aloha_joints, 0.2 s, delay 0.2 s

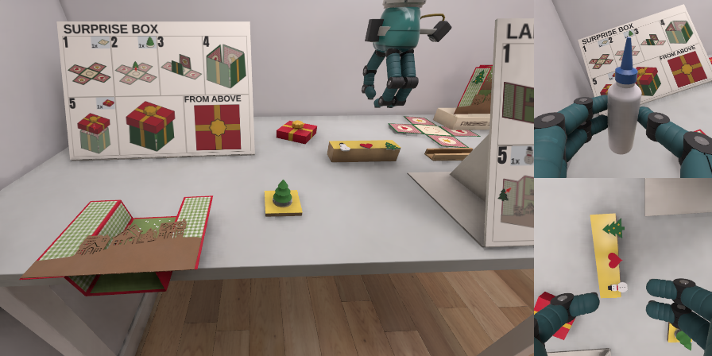R joints 109 73 -124 82 119 -62 -141, 504 -407 134, 0 0 -100, -93 38 0, 42, tips 0 -30 129, 12 29 131, -12 29 130. L joints 6 28 -9 121 30 -26 68, 508 185 150, 90 -42 -9, -42 -84 -34, 25, tips 0 22 145, 12 -20 147, -12 -21 146. Torso joints 483. Base. Head -24 34. Camera 189 -36 258, 76 -34 -56, -41 -91 0
[0.100, 0.486, -0.158, 2.108, 0.531, -0.450, 1.192, 0.20, 0.000, 0.022, 0.145, 0.012, -0.020, 0.147, -0.012, -0.021, 0.146, 1.910, 1.268, -2.158, 1.424, 2.074, -1.078, -2.467, 0.33, 0.000, -0.030, 0.129, 0.012, 0.029, 0.131, -0.012, 0.029, 0.130, 0.483, 0.000, 0.000, 0.000, -0.419, 0.595]

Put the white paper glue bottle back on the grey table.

[0.122, 0.453, -0.220, 2.107, 0.547, -0.465, 1.192, 0.08, 0.000, 0.016, 0.144, 0.012, -0.014, 0.145, -0.012, -0.018, 0.146, 1.910, 1.267, -2.158, 1.423, 2.074, -1.078, -2.467, 0.33, 0.000, -0.030, 0.129, 0.012, 0.029, 0.131, -0.012, 0.029, 0.131, 0.483, 0.000, 0.000, 0.000, -0.419, 0.595]
